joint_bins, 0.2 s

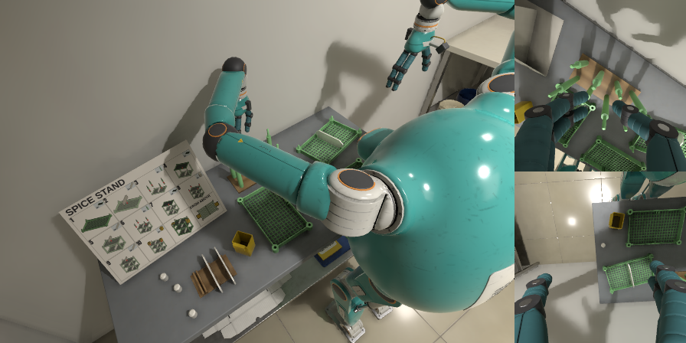R joints 83 91 -44 129 117 -102 -27, 301 -280 339, 0 0 -100, 0 100 0, 126, tips 0 -75 146, 12 74 147, -12 74 147. L joints 88 45 -67 68 -93 99 -19, 555 208 204, -6 8 -99, 50 -86 -11, 32, tips 0 25 146, 12 -24 147, -12 -24 147. Torso joints 486. Base. Camera -174 498 883, 60 -26 -76, -52 -85 -12

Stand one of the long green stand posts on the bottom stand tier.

128 128 128 128 128 128 128 255 128 128 128 128 128 128 128 128 128 125 129 127 124 126 124 123 63 128 128 128 128 128 128 128 128 128 128 128 128 128
